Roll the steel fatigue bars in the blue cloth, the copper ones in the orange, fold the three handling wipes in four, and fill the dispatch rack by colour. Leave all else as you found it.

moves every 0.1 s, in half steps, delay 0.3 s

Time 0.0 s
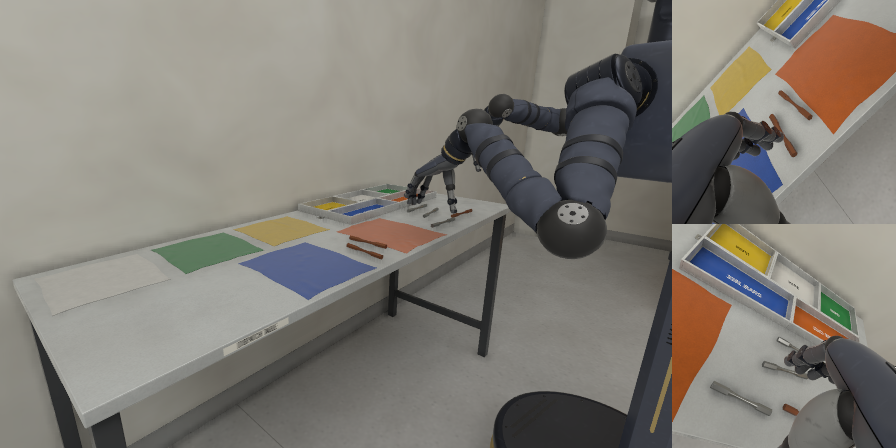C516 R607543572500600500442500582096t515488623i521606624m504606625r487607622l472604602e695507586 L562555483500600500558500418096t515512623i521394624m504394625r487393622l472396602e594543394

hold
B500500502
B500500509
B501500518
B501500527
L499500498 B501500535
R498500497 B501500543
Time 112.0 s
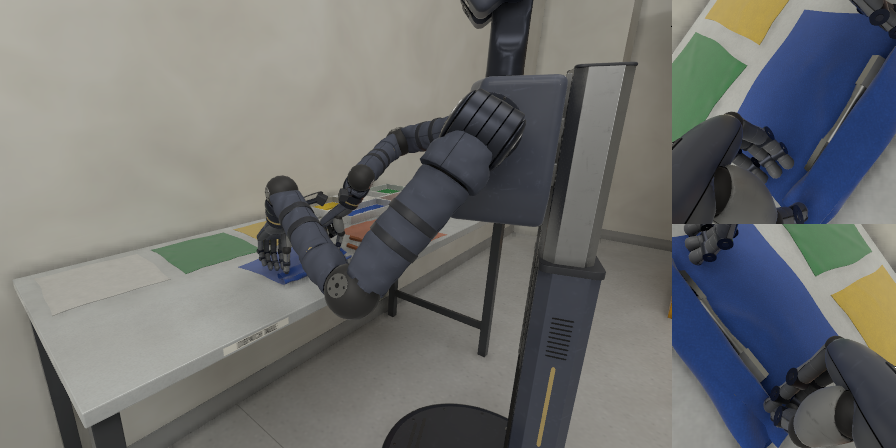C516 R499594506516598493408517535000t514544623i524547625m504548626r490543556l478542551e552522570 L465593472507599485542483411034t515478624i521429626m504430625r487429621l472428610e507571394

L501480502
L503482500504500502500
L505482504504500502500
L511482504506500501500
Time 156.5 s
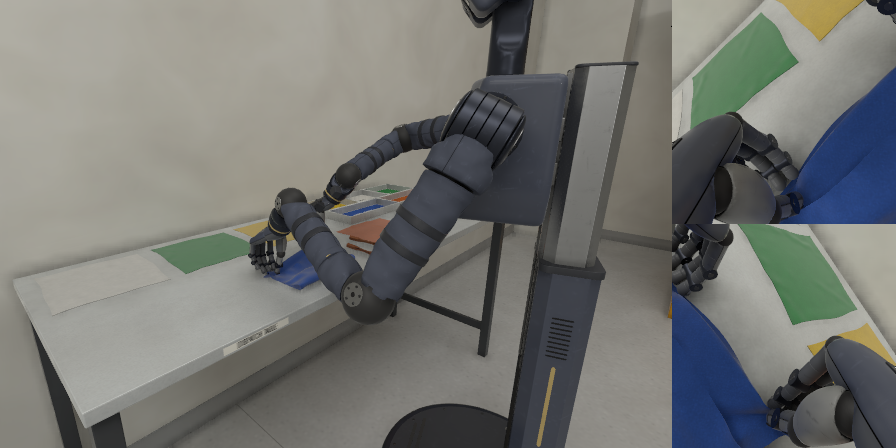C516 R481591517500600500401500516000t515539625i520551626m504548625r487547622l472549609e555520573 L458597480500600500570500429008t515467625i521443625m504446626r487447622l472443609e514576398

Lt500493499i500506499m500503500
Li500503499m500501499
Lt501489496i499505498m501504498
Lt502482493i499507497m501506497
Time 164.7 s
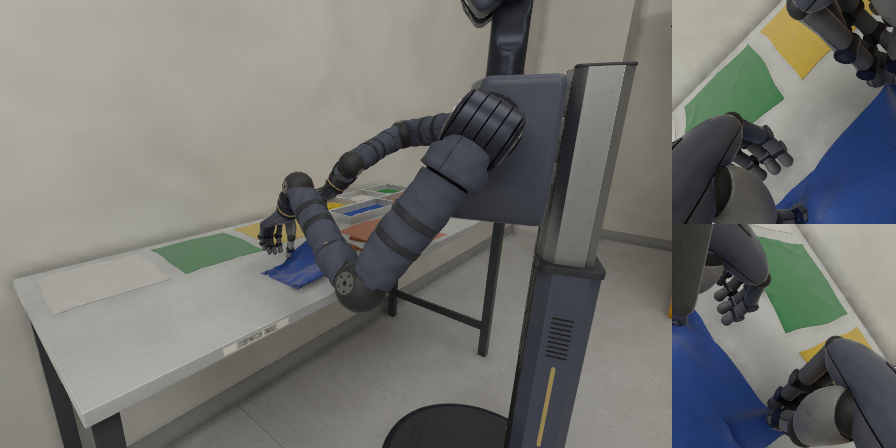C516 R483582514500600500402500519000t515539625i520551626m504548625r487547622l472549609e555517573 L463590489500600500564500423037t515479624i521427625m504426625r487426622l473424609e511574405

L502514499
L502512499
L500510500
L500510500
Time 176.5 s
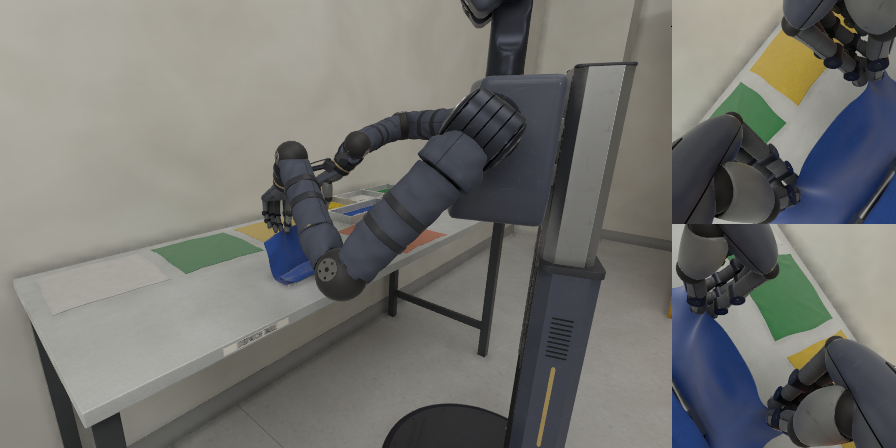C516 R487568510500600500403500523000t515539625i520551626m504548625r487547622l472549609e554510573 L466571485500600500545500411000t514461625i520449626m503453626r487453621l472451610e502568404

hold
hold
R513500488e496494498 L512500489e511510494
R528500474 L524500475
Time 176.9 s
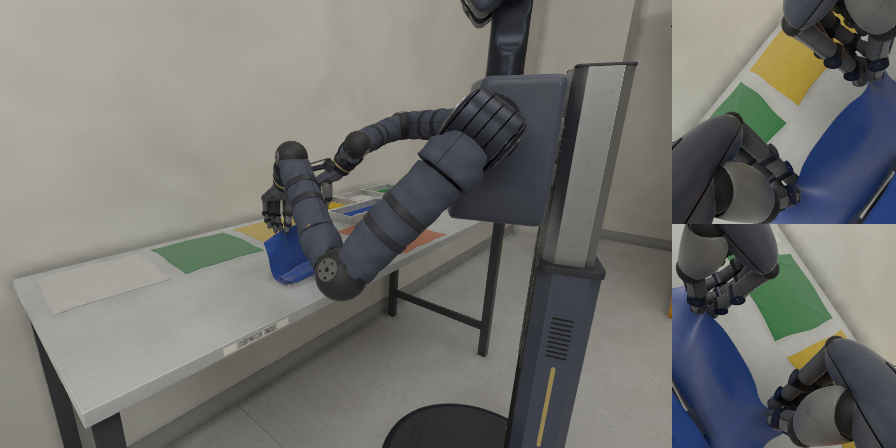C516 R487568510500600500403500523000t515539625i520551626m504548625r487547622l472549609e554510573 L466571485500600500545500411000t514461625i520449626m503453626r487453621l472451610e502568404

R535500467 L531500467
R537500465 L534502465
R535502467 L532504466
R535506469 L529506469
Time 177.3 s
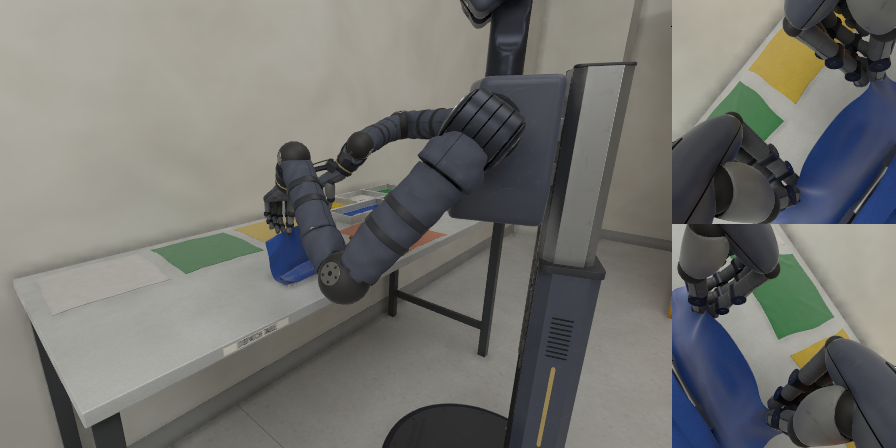C516 R490568507500600500403500523000t515539625i520551626m504548625r487547622l472549609e553509573 L469571483500600500545500411000t514461625i520449626m503453626r487453621l472451610e504569402

R535510469e484508485 L529510471
R533512468e482508486 L529512471
R532516469e482512486 L527514473
R529518471e483518483 L525518474
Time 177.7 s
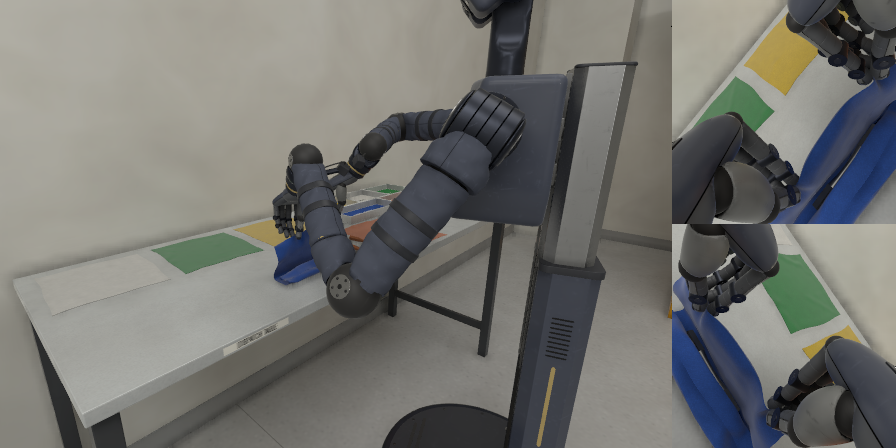C516 R498569500500600500403500523000t515539625i520551626m504548625r487547622l472549609e550511571 L475572476500600500545500411000t514461625i520449626m503453626r487453621l472451610e508572395

R525520474e484518485 L524520475
R527526475e484522482 L523524478
R525530477e485522483 L522528479
R522532479 L519530481
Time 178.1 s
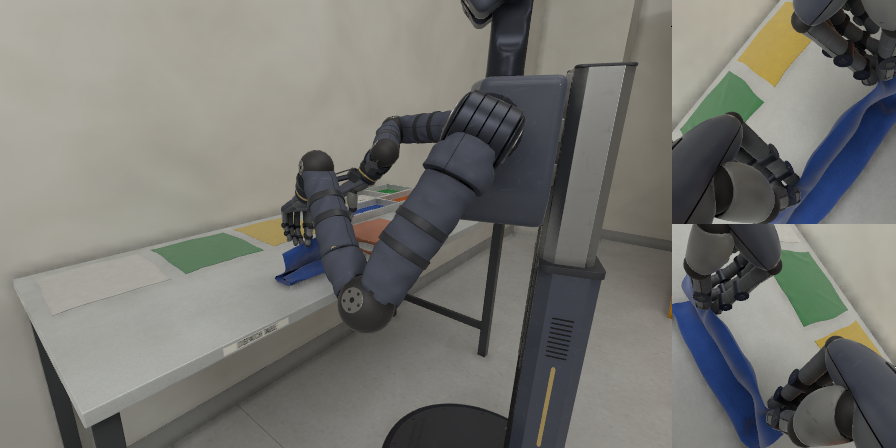C516 R505572494500600500403500523000t515539625i520551626m504548625r487547622l472549609e546514567 L481575470500600500545500411000t514461625i520449626m503453626r487453621l472451610e513574388

R518536484 L515530484
R513536488 L510530487
R508536491 L507532492
R505538494 L505534496
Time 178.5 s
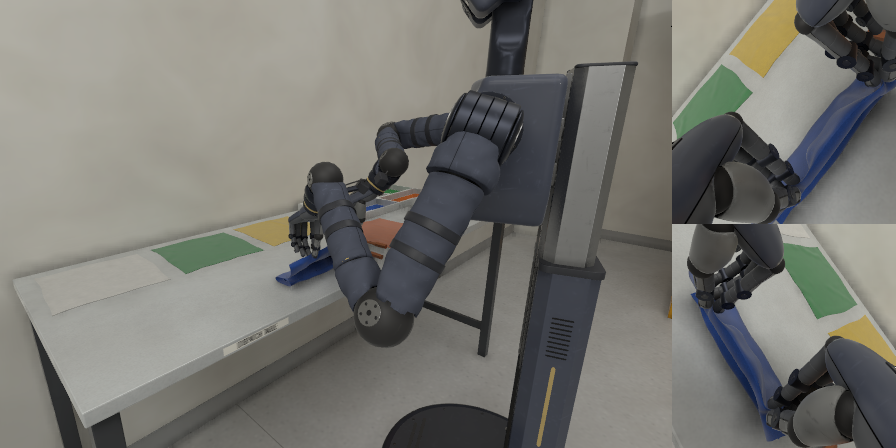C516 R510579489500600500403500523000t515539625i520551626m504548625r487547622l472549609e543519563 L486581465500600500545500411000t514461625i520449626m503453626r487453621l472451610e520576381

R505540496 L503534498
R503538498e502520496 L502532499
R503534498e500516493 L502530499
R503528498e502516496 L502524499
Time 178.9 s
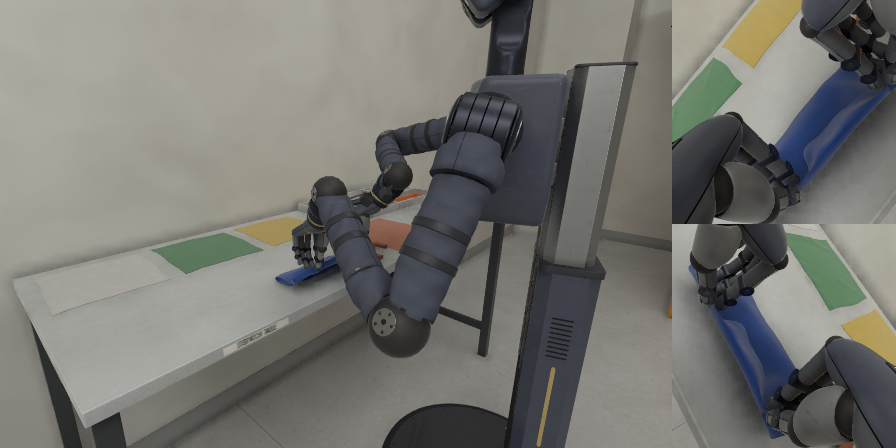C516 R512587487500600500403500523000t515539625i520551626m504548625r487547622l472549609e543525561 L488588463500600500545500411000t514461625i520449626m503453626r487453621l472451610e525577377

R502518499e502508499
R500506500 L502502499
hold
L500500500
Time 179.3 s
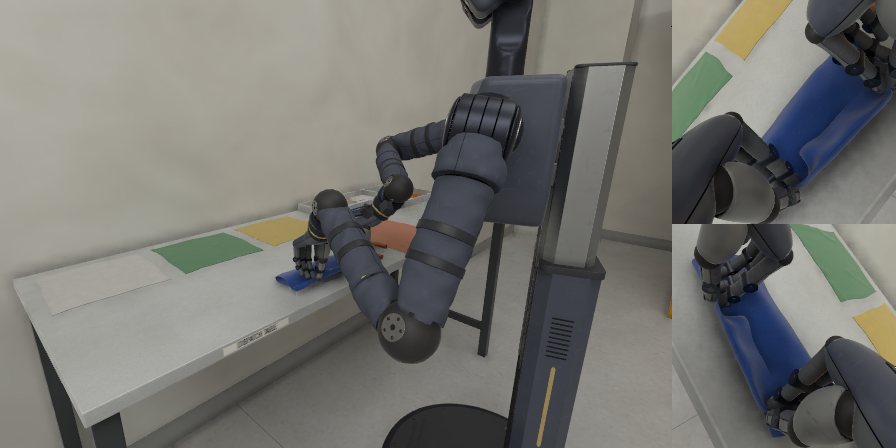C516 R513594486500600500403500523000t515539625i520551626m504548625r487547622l472549609e543529559 L488595463500600500545500411000t514461625i520449626m503453626r487453621l472451610e528578375

hold
hold
hold
hold
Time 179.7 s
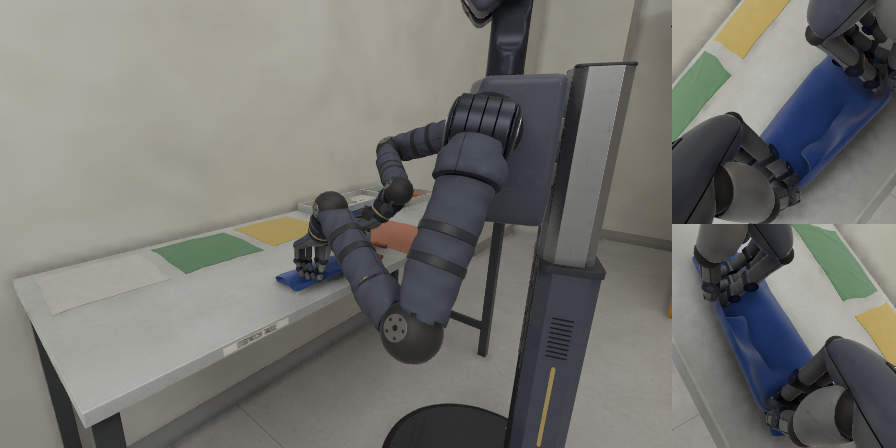C516 R513595486500600500403500523000t515539625i520551626m504548625r487547622l472549609e543529559 L488595463500600500545500411000t514461625i520449626m503453626r487453621l472451610e528578374

hold
hold
hold
hold
hold
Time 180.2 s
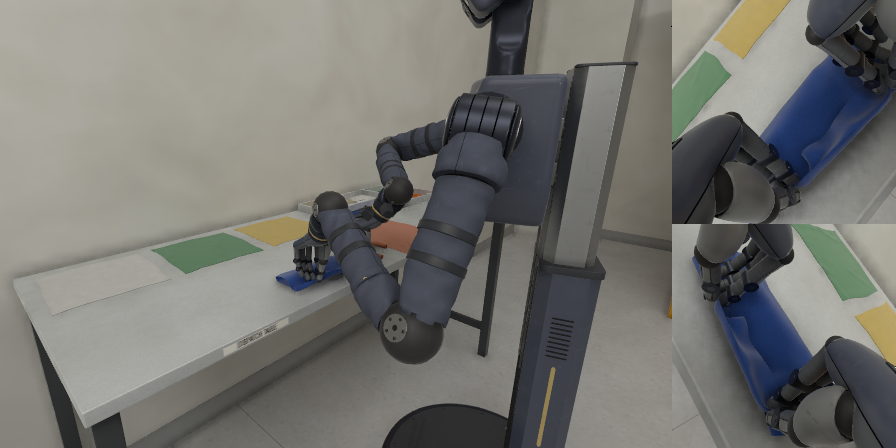C516 R513595486500600500403500523000t515539625i520551626m504548625r487547622l472549609e543529559 L488595463500600500545500411000t514461625i520449626m503453626r487453621l472451610e528578375

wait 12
R500500500499500498500t502521492m500495497 L500500500499500498500t503480492m502505497l500499500
R500500500499502496500t501513495i500495498m500500499r500505500l499505500 L500500500496500498500t502487495i501506498m501499499r500495501l499495500
R498500501498504494500t500499498i501507500m500512500r500512500l499514501 L498500501493500498500t501502498i502493500m500488500r500486501l499487501
R498500501498504494500t500489499i501515500m500521502r500519500l500521501 L498500501493500498500t500511500i501486501m500483500r500484501l499482501
R498502501498502494500t500486499i500516499m500517500l501515500 L500502500495500496500t500514500i500484500m501485500r501489500l501484499
R498502501498502494500l501507499 L500502500496500498500i500488500m501490500r501491499
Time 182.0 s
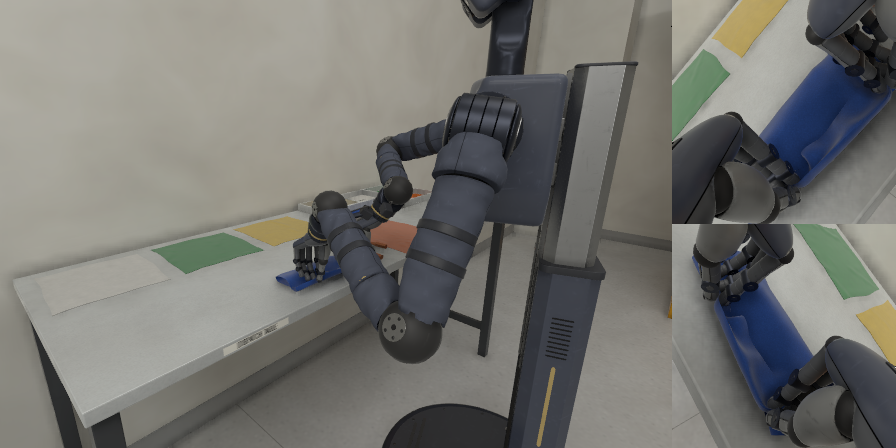C516 R513595486502600500403502524000t515539625i520551626m503548625r487548622l472550609e543529559 L488595463501600498545498411000t515461625i520449626m504452626r487452621l472450610e528578375

R498500501498502494500t500495501i500505500r500504500l501502499 L499500498496500498500t500505500i500495499
R500500500499502496500t500499501i500501500 L497500500496500498500r500496500
R501502502500502497500 L498502501496500498500
R500502503499502498500
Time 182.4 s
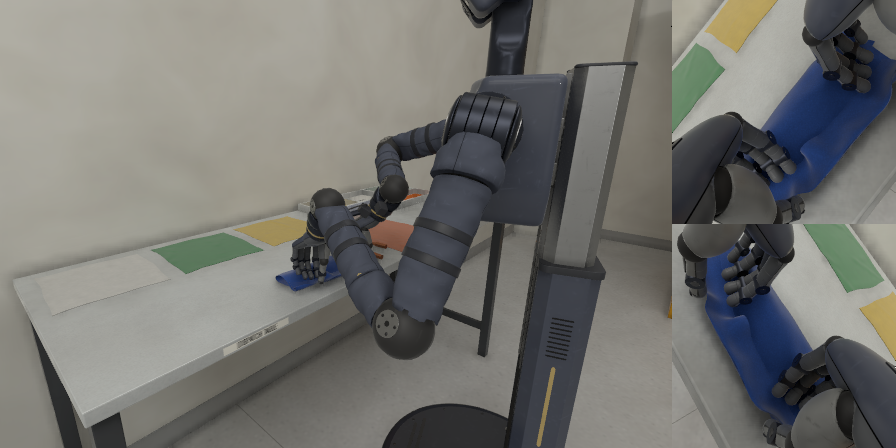C516 R513595486506600498404507526024t515527624i521566625m504567625r487566622l472569610e543529560 L488595463503600494545494411024t515473624i521434626m504435625r488436622l472432609e526578377

R498502501499502498500 L500502500497500500500
L498502501
R500500500500500497500 L498502501499500498500m499499500
hold
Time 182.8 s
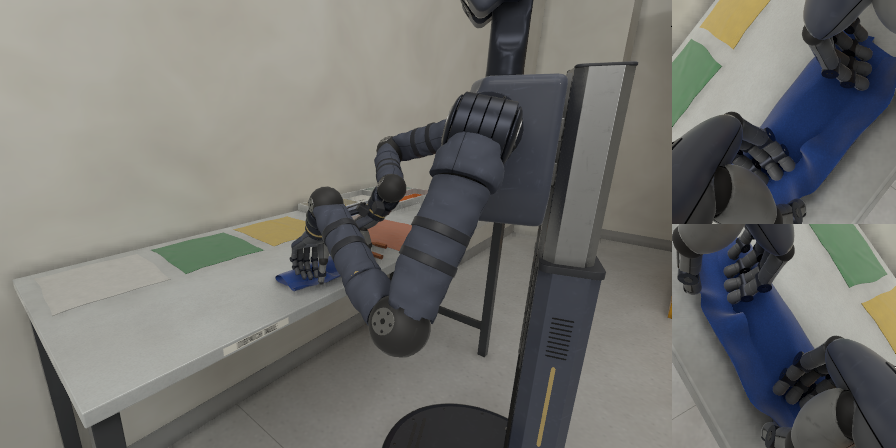C516 R513596486509600497404509527026t515526625i521568625m504567625r487568622l472570609e544529560 L488595463504600492545491411026t515474624i521433625m504433625r488432622l472430609e524577378

hold
hold
L500504500
R502502499 L502504499m500498501
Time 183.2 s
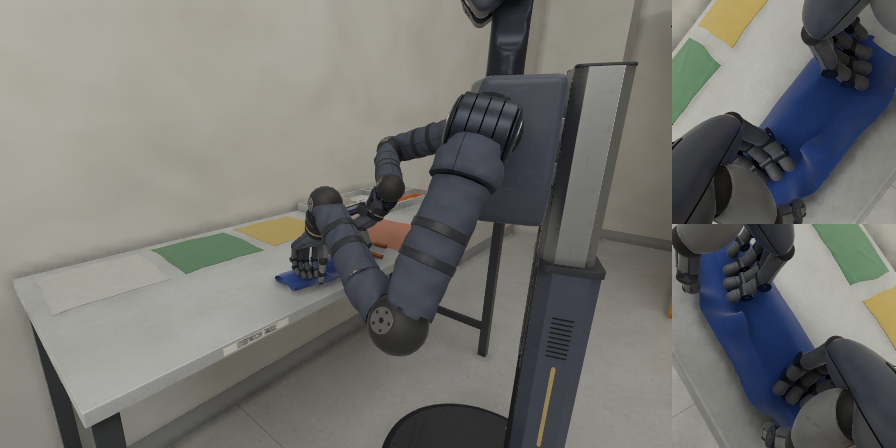C516 R513596486511599497404511527026t515526625i521568625m504567625r487568622l472570609e543529560 L488596463505599491545490411026t515474624i521433625m504433625r488432622l472430609e524577379

L502504496
R503502498 L502504496
R503500498 L505502496
R505500494 L506502495
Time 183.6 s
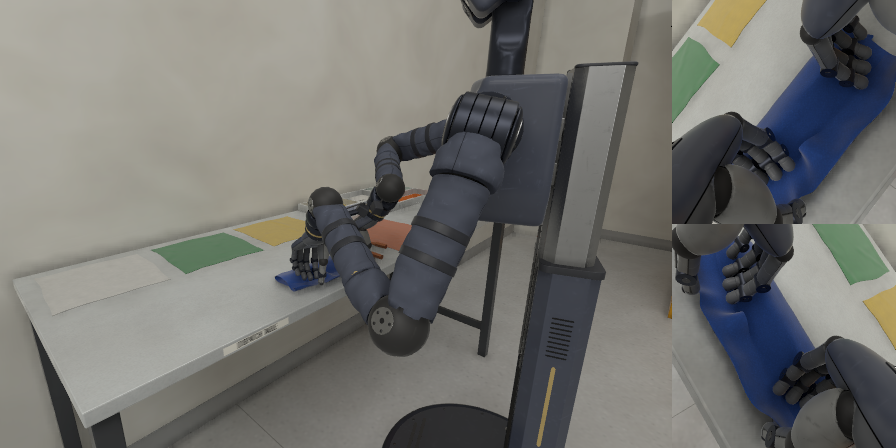C516 R513596486510599497404511527026t515526625i521568625m504567625r487568622l472570609e543529560 L488596463505599491545490411026t515474624i521433625m504433625r488432622l472430609e524577379

R507500492 L508500491
R510500490 L512500489m501500500
R513500488 L513500488m500501499
R513500488 L513500488
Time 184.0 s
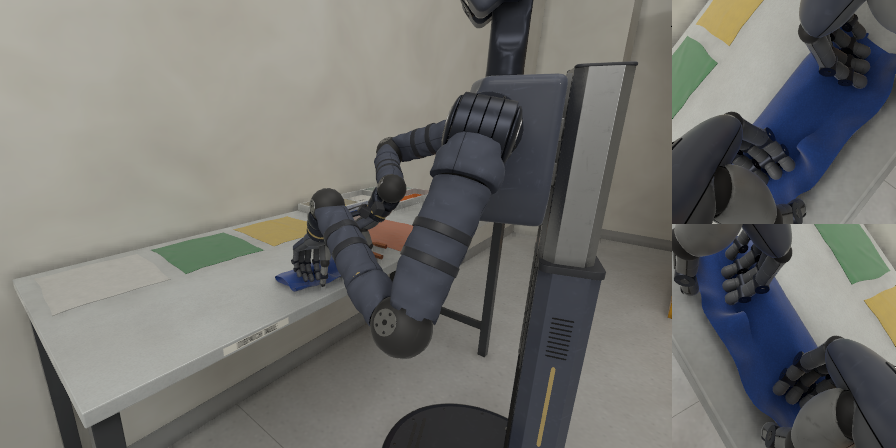C516 R514596485510599497404511527026t515526625i521568625m504567625r487568622l472570609e543530559 L489596462505599491545490411027t515474624i521433625m504432626r488432622l472430609e525578377

R513500488 L513500488
R513500488 L513500488
R513500488e492502489 L513500488
R513500488 L512500489
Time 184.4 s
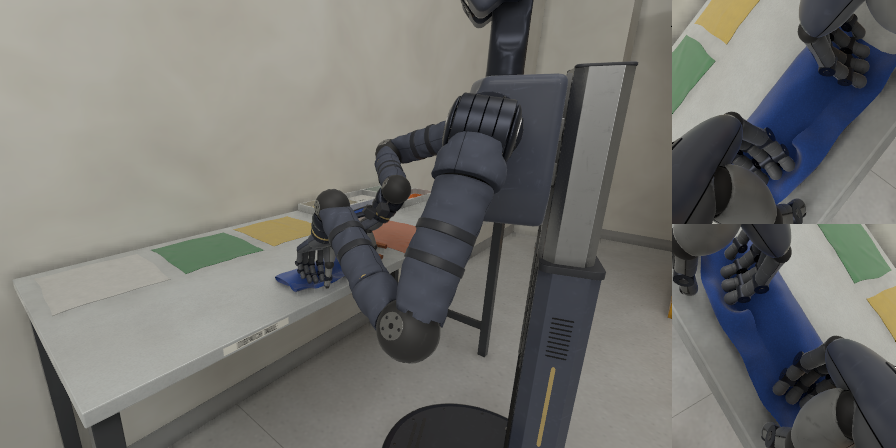C516 R516596483510599497404511527026t515526625i521568625m504567625r487568622l472570609e542531557 L492596459505599491545490411027t515474624i521433625m504432625r488432622l472430609e527577374

R512500489 L510500490
R510500493 L510500493
R505500496
L502500499
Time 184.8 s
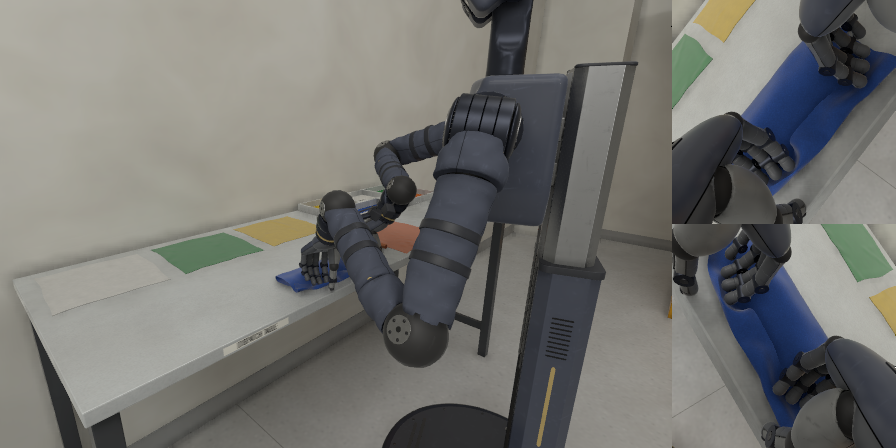C516 R519596480510599497404511527026t515526625i521568625m504567625r487568622l472570609e541532555 L494596456505599491545490411027t515474624i521433625m504433625r488432622l472430609e529577371

hold
hold
hold
R505500496 L505500496
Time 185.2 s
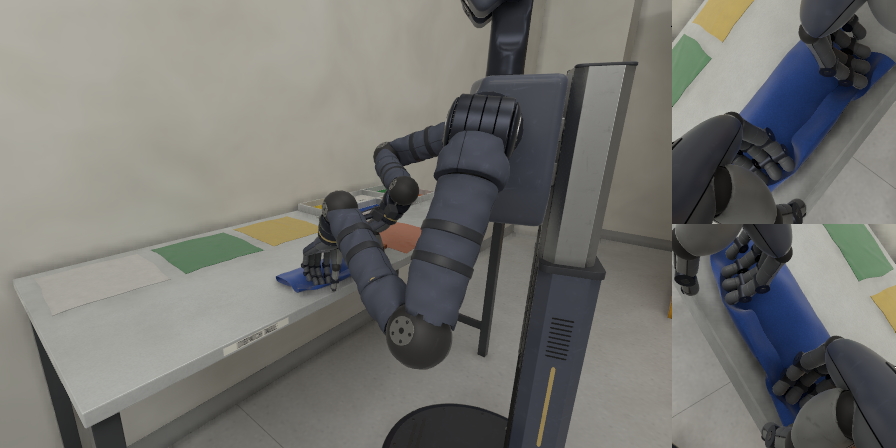C516 R520596480510599497404511527026t515526625i521568625m504567625r487568622l472570609e540533554 L495596456505599491545490411027t515474624i521433625m504433625r488432622l472430609e530577370

R507500492 L508502491
R510500490 L510500487
R513500488 L512500486
R515500487 L512500486
R514500489 L512500486
R514502489 L513500488
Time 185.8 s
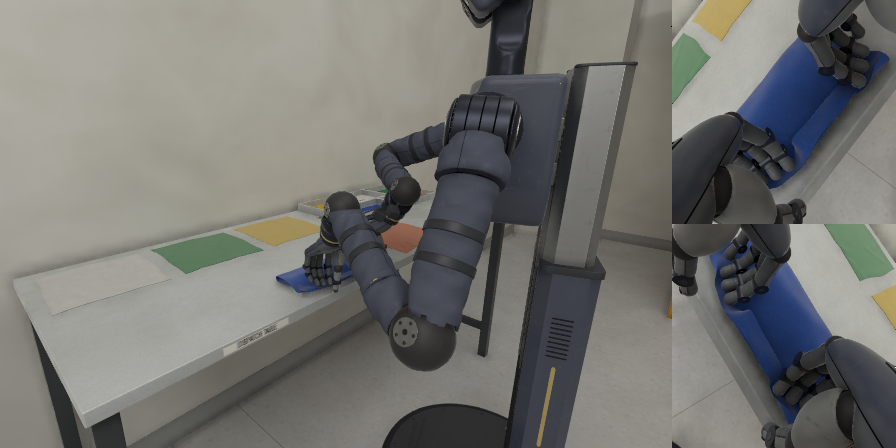C516 R521596478510599497404511527026t515526625i521568625m504567625r487568622l472570609e540534553 L497596454505599491545490411027t515474624i521432625m504433625r488432622l472430609e531576368

R513502488 L513500488
R513500488 L512500486
R512498489e490502487 L512498486e514500489
R510498490 L510498487e511500492
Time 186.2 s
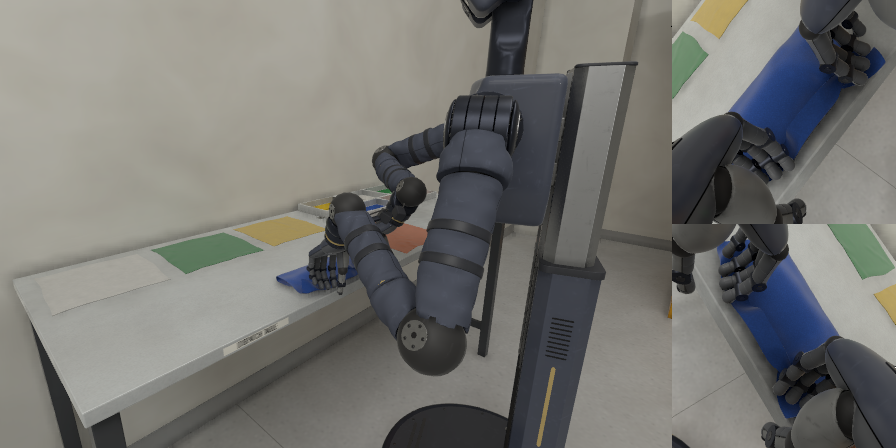C516 R524596476510599497404511527026t515526625i521568625m504567625r487568622l472570609e539536551 L500597451505599491545490411027t515474624i521432625m504433625r488432622l472430609e534575365

R507496492 L508496491
R503490498 L502490493
R501484502 L498484497
R500476503 L497476500
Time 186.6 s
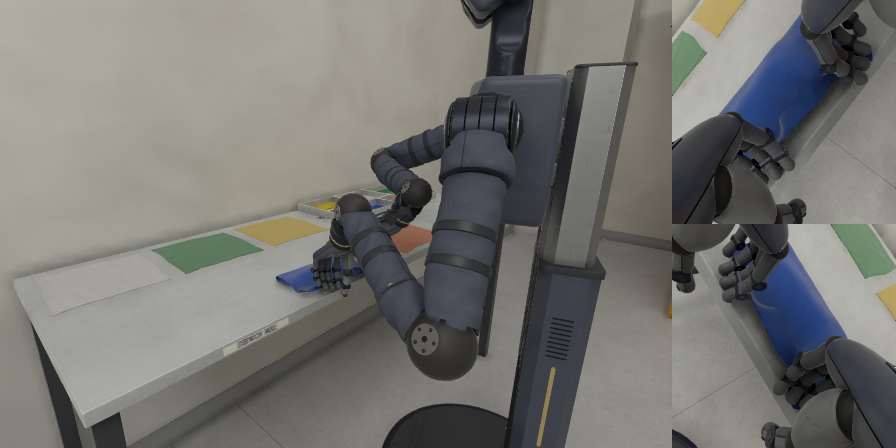C516 R527596473510599497404511527026t515526625i521568625m504567625r487568622l472570609e538537548 L502596448505599491545490411027t515474624i521432625m504433625r488432622l472430609e537575362

R499470506 L499472498
R499472506 L498472497
R500478503 L499476498
R500488500 L500486500
